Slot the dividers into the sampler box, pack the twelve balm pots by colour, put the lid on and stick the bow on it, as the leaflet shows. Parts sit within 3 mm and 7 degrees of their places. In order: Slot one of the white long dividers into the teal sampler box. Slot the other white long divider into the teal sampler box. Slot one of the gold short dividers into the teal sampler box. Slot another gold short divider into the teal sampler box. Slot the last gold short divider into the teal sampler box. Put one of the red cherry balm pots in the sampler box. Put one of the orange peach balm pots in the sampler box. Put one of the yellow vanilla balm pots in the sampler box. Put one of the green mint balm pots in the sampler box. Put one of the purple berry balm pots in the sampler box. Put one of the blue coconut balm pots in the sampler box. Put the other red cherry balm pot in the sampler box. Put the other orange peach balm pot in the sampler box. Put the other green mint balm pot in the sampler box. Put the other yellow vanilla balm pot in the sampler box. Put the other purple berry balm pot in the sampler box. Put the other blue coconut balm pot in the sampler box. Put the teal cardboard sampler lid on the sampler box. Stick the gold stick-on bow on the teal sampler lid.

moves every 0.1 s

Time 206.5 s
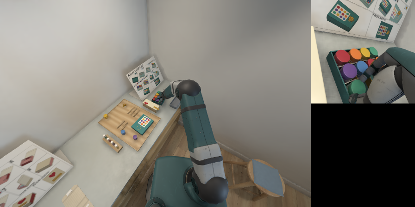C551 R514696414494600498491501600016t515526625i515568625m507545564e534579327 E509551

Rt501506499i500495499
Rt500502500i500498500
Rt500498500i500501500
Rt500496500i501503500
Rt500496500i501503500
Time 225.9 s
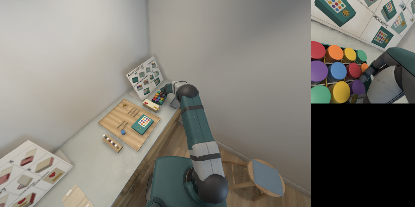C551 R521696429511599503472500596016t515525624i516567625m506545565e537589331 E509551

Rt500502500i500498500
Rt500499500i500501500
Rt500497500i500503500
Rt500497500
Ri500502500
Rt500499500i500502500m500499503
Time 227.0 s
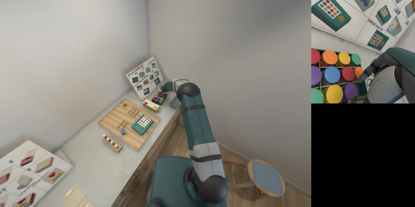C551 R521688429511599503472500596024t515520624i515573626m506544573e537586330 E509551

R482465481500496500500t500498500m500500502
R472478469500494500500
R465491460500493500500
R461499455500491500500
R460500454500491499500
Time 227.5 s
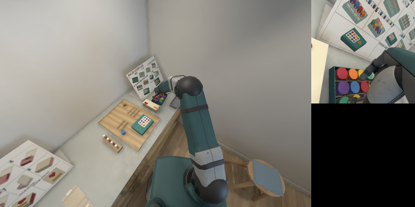C551 R505681411511599505461499592025t515519624i515575626m506543574e531571320 E509551

R460500454499490499500
R459500454499490500500
R458501454499490500500
R457501454500490500500
R457500454500489500500
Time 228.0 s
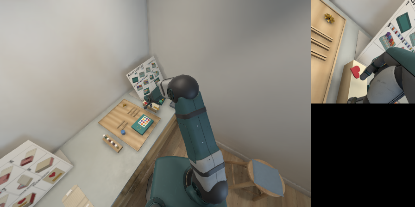C551 R487681391510599507446500584025t515519624i515575626m506543574e522562311 E509551

R457500453499489500500
R458500453499488500500
R458500453500488500500
R458500453500488500500
R458501453500488500500
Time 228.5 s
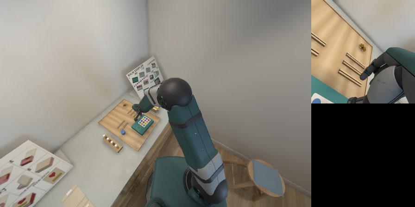C551 R464681365509599510429500570025t515519624i515575626m506543574e514558301 E509551

R458501454500487500500
R458500454500487500500
R458500453500487500500
R458500454499487500500
R460503456499488500500
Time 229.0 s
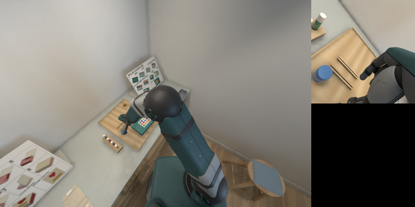C551 R443681343507599512415500552025t515519624i515575626m506543574e505557292 E509551

R465508461500489500500
R478517475
R491522489
R498516497
R499506499500500500500
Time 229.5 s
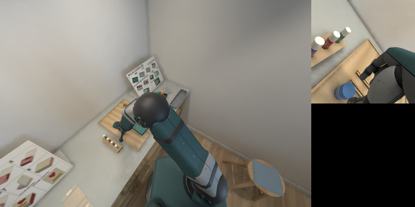C551 R436689335506599512411500545025t515519624i515575626m506543574e497561290 E509551

hold
hold
R500506499
R501513499
R501515499
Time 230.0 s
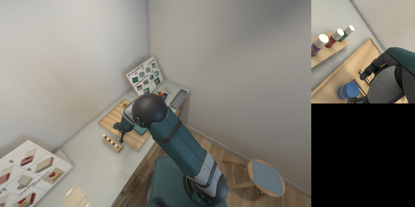C551 R436692334506599512411500545025t515519624i515575626m506543574e496563291 E509551

R500512500t501505500i500494500
R500507500
R500505500t500505500i500494500
Rt500504500i500494500
Rt500504500i500494500
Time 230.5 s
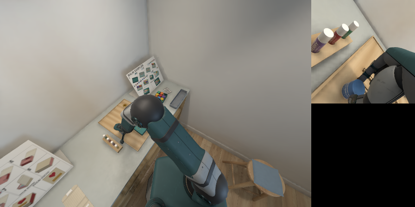C551 R436695334506599512411500545017t515524624i515568626m506543574e494566292 E509551

Rt500501500i500497499
Rt500504499i500494498m500500498
R500497499t501506499i501493498m500500497
R501484499t501508498
R502469501m500500497
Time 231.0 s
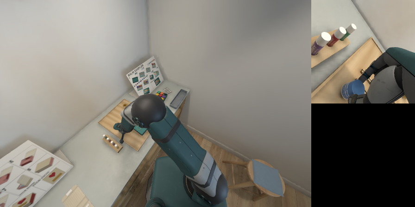C551 R436693334506599512411500545016t515524624i515566625m506544572e496564291 E509551

R509462510500503500500m500500497
R518465521500506500500t500507499m500500497
R528479533500509500500
R534492541500511500500i501493498m500500497
R538499545500512500500
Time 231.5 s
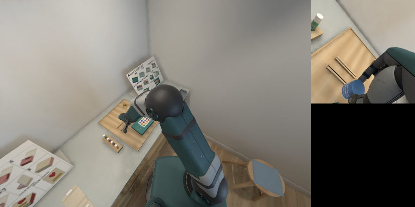C551 R448679348507599511418500557016t515524624i516566625m506544567e506556291 E509551

R539499545500512500500
R540499545500512499500m500501498
R540499546500511499500
R539500547501511500500
R540500546501511500500
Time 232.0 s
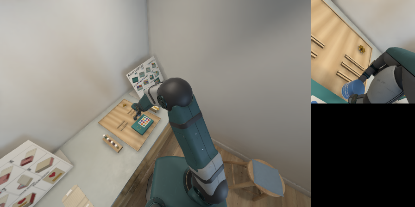C551 R467679370510599510431500572016t515524624i516566625m506545565e514557301 E509551

R540500545500511500500
R540499545500511500500
R540500546500510500500
R540499546501510500500
R540500545500510500500
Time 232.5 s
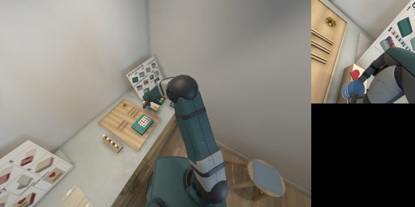C551 R486679393511599507446500584016t515524624i516566625m506545565e522562310 E509551

R539499544500509500500
R539500544501509500500
R540500544501509500500
R541500544501508500500
R541500545501508500500
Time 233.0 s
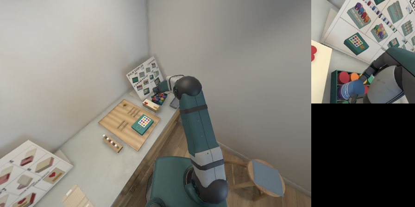C551 R506679415513599505460500591016t515524624i516566625m506545565e530570320 E509551

R540500545501508500500
R539500545500507500500
R538501543500507500500
R535505539501506500500
R523514525
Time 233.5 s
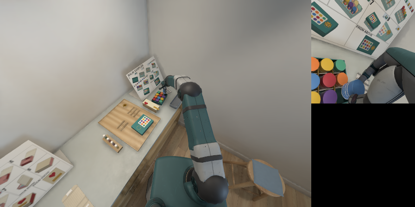C551 R525681436513599503471501596016t515524624i516566625m506545565e538585330 E509551

R510521510501501500500
R502516501
hold
hold
hold
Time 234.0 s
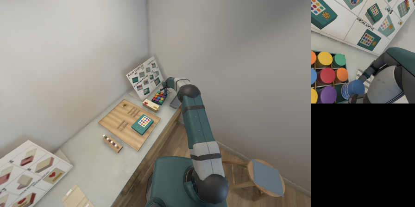C551 R526686437513599504472500596016t515524624i516566625m506545565e539590332 E509551

R499501500500499499500
R499504500
R500509500
R500513500
R500513500
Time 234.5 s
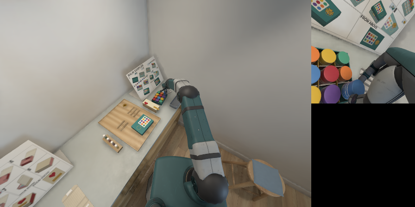C551 R526689437514599504471500596016t515524624i516566625m506545565e539592333 E509551

R500513500
R500514500
R500514500t501507498i500494499
R500510500
hold
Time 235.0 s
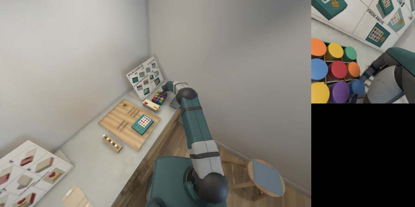C551 R526696437514599504471500596016t515525624i515567626m506545565e538597334 E509551

hold
hold
Rt500503499i500496499
Rt500500501i500499500
Rt500498500i500502500
Rt500497500i500504500
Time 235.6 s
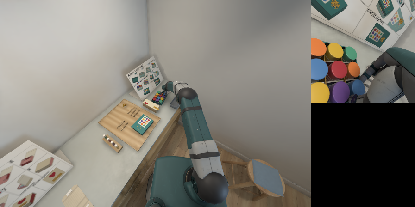C551 R526696437514599504471500596019t515523624i515568626m506545565e538597334 E509551

hold
Ri500504500m500500501
Rt500500501m500499504
Rm500500506
R500492500m500500506
R500478500m500500504
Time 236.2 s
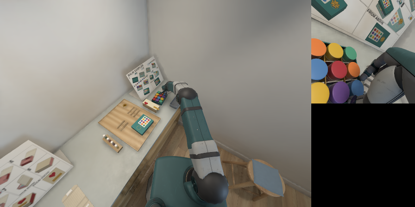C551 R526695437514599504471500596022t515522625i515573626m506544570e538596334 E509551

R498468497498502502500i500499500
R495466491494507505500m500500502
R491474485490513509500
R488487480487518511500m500500502
R486497476486521512500
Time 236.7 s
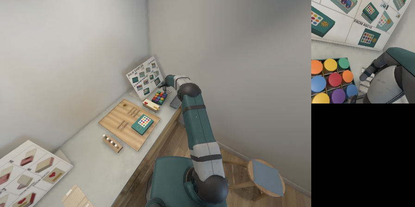C551 R522682431503600491486509599022t515522625i515572626m507544573e538586330 E509551

R486500475485522511500
R486500474485523510500
R485500474485524509500
R484500474485524508500
R485501473485524506500
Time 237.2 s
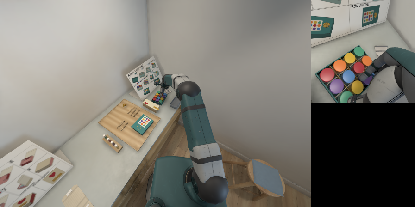C551 R513682417477593471522535591021t515522625i515572626m507544574e535582328 E509551

R485501473486525505500
R485501472486525504500
R484501471485525502500
R484501471485525500500
R483501471486525499500
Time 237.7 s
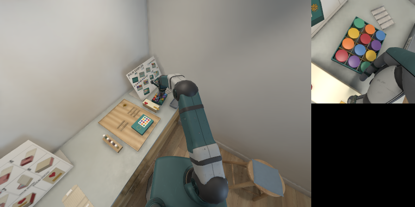C551 R504682403456582464555556562021t515522625i515572626m507544574e531579326 E509551

R483500470486525497500
R482500469486525495500
R481500470487525494500
R481500469487525492500
R481499468488525490500
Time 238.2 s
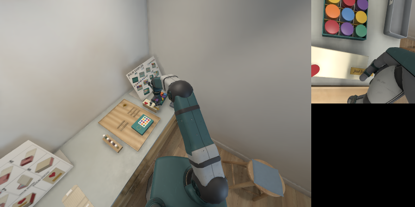C551 R495682387447578467578560518021t515522625i515572626m507544574e524578323 E509551

R481499468488524488500
R480499468489523486500
R479500469490522485500
R479500468491521483500
R480499468492520481500
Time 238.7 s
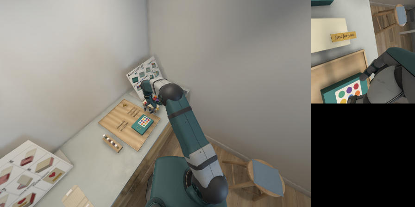C551 R485682373454584473588541477021t515522625i515572626m507544574e514579320 E509551

R480499468494519479500
R479500468495518478500
R479501468497517477500
R483508473498513479500
R489521482499509485500
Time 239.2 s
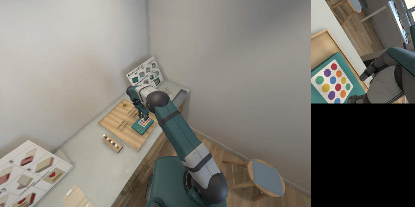C551 R474683355483596477583502445021t515522625i515572626m507544574e502587317 E509551

R495524492500504492500
R499515498
R500504500500500500500
R501500500
hold
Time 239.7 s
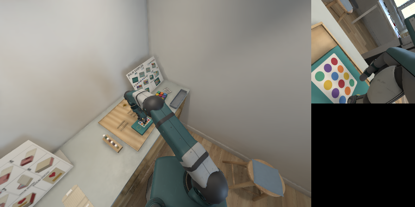C551 R473689353489597477581496442021t515522625i515572626m507544574e499593317 E509551

hold
Rt500499500i500501500
Rt500493501i500509500m499501505
Rt498474500i500523498m498510522
Rt499459493i501541490m497545539
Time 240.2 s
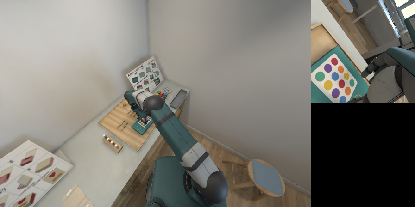C551 R473689353489597477581496442046t514507626i515587625m506548588e499593317 E509551

Rt500455485i505543485m498577530
Rt499466483i506535483m499576510
Rt500480486m501548494
Rt501492492m501518493
Rt501497496
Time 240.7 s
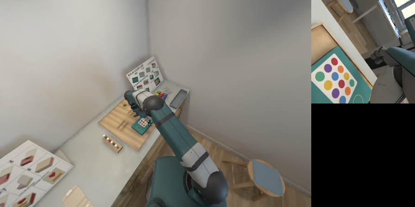C551 R473689353489597477581496442096t515464607i521629607m504630609e499593317 E509551

R500501500t501502502i500496504m500496504
R500508500t500504504
R500514500t500504504i500495504m500495504
R500511500t500504503i500495504m500495504
Rt500503503i501495504
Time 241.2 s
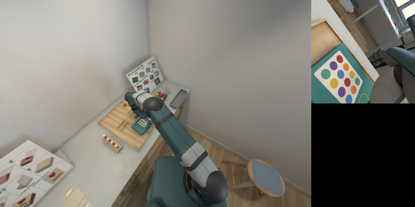C551 R473693353489597477581496442096t515469611i521623613m504623614e498596318 E509551

R501500500t500503503
Rt500503502
Rt500499499i500499501m500499501
R500500500t500502501i500497502m500497501
R500505500t500499499i499500500m500499500
R500515501t500503501i500498500m500499500
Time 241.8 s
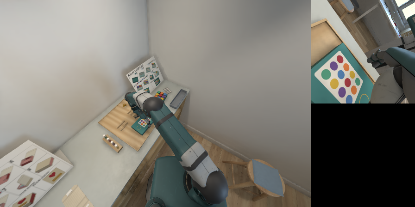C551 R473694353489597477581496442096t515472614i521619616m504620616e498596318 E509551

R501520502500501500500t500501501i500502499m500501500
R501518501t500501501m500501500
R501511500
hold
R500501500
